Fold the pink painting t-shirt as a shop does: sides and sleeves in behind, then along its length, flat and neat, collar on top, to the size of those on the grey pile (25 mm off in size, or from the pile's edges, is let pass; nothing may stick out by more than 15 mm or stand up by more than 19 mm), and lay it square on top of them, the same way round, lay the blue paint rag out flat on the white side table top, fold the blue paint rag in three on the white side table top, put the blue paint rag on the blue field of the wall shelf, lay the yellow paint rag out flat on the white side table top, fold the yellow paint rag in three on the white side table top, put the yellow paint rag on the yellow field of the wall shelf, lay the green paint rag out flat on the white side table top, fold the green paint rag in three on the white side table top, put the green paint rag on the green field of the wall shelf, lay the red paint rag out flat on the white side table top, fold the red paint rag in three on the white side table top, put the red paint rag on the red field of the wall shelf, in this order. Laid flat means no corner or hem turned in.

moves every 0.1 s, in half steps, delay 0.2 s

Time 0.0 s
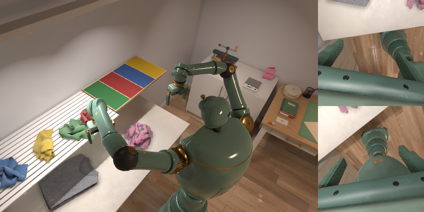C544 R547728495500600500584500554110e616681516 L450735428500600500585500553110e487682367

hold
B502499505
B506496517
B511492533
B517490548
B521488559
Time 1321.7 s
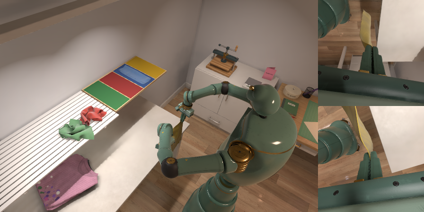C544 R569799519490599490428500570002e640744555 L541799469515595527432490573002e536727384

R502544499e498540504 L500542500e497546499
R500540500e498538504 L502540499e497544499
R500534500e497534507 L502536499e497540499
R502538499e497536507 L502538499e496544500
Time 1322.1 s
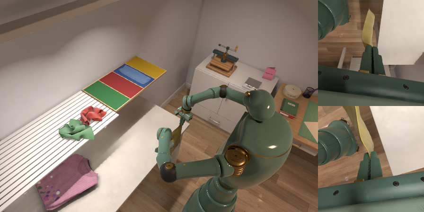C544 R569809519490599490428500570002e639753556 L540808469515595527432490573002e535737384

R502542499e497540507 L500542500e496546500
R501540502e497540507 L500540500e496546500
R501540502e497540507 L500540500e496546500
R502542499e496540505 L502542499e496546500
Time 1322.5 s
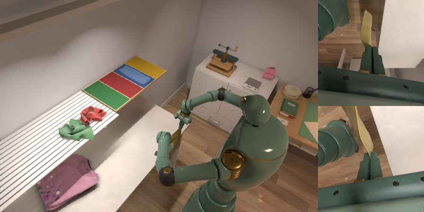C544 R569818519490599490428500570002e639762557 L541817469515595527432490573002e534747384

R502540499e496538505 L502540499e496544500
R500536500e494536506 L502538499e496540500
R500534500e495536508 L500536500e494540501
R500540500e495538508 L500538500e494544501
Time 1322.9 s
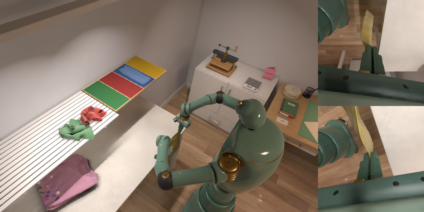C544 R569827519490599490428500570002e638770558 L540826469515595527432490573002e533756384

R502542499e495538508 L500540500499500498500e494546499
R502538499499500498500e495538508 L502538499e494544499
R500536500e494536509 L502536499e494542499
R500536500e494536509 L500538500e494542499
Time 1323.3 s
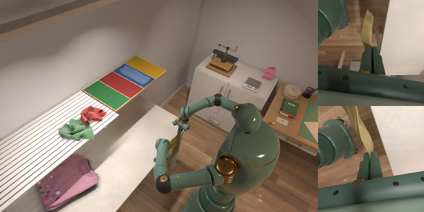C544 R569836519490599489428500570002e637779560 L540835469516595527432491573002e532766384

R502538499e495536510 L500538500e494544499
R502540499e495536510 L502538499e493546497
R500536500e495536510 L502536499e493546497
R500528500501500502500e493530511 L500530500e493540497
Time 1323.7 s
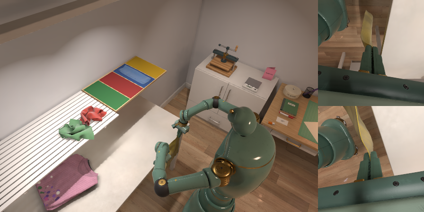C544 R569845519491599489428501570002e635789562 L541844469516595527432491573002e530778383

R502520499e493520511 L500520500501500502500e493532497
hold
hold
hold
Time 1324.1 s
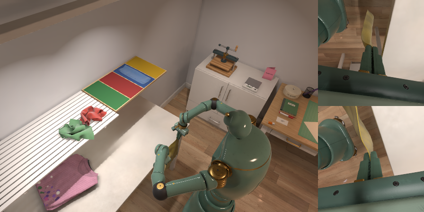C544 R569850519490599490428500570002e634793565 L540849469515595527432490573002e529785383

hold
hold
hold
hold
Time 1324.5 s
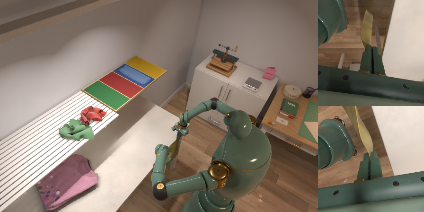C544 R569850519490599490428500570002e634793564 L540849469515595527432490573002e529784383

hold
hold
hold
L502500499
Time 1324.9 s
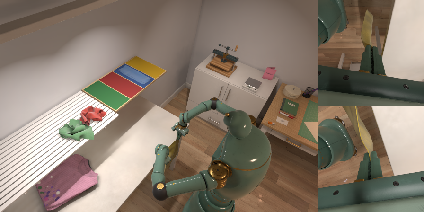C544 R569850519490599490428500570002e634793564 L540849469515595527432490573002e529785383

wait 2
R503504508500502500500 L501506509
R503510517 L498512520498502501500
R505518530500504500500 L496518531497504502500
R504524540500506500500 L491522539497506502500
R504526540500506500500 L490522541497506502500
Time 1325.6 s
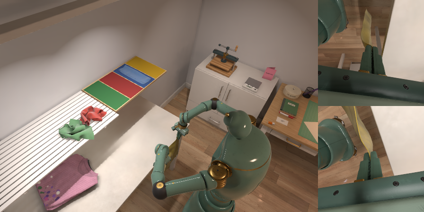C544 R569851521490599490429500570002e635794565 L540850471515595526433490574002e529785385

R505524539500506500500 L492522540497504502500
R508524540500508500500 L493522542498506504500
R507524541500508500500 L493522542498506504500
R500524538503506501500 L489524540498504504500
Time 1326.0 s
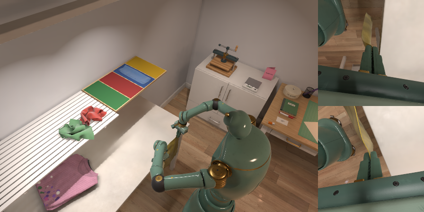C544 R570856530490599490432501573002e640796567 L538856480515596523436492577002e528788396

R493524530502506499500 L484524536498504504500
R485524528502508499500 L475524532500500504500
R476524526503510498500 L466524528500496507500
R471524525504508495500 L462524526501496509500
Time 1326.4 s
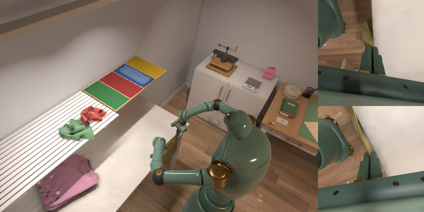C544 R569862539490599491437501577002e642799567 L535862490513597520440492580002e529792409

R471522521504508495500 L461522524501496509500
R476518515503506498500 L471518521501496506500
R484512512503504501500 L482512513501498506500
R493506507 L492504505500498504500
